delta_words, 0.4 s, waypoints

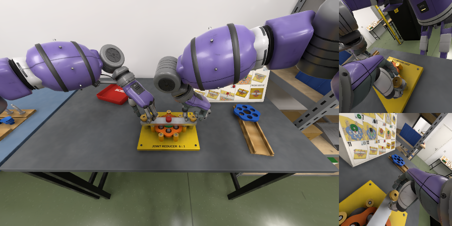R 96 331 306, -1 100 0, 98 1 17, 40, tips 15 19 124, 24 74 126, 6 74 125, -10 41 66. L -100 329 307, 1 100 0, -86 1 50, 40, tips 15 -19 124, 24 -74 125, 6 -74 125, -10 -40 66. Base. Head 0 45. Camera 413, 0 71 71, 100 0 0

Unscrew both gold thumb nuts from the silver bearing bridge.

R up 1 cw 16t500500500i500500500m499501500r500500500 L right 0 cw 16 tipleft 1 close 1t500500500i500500500m500500500r500500500 B500500500 E501500
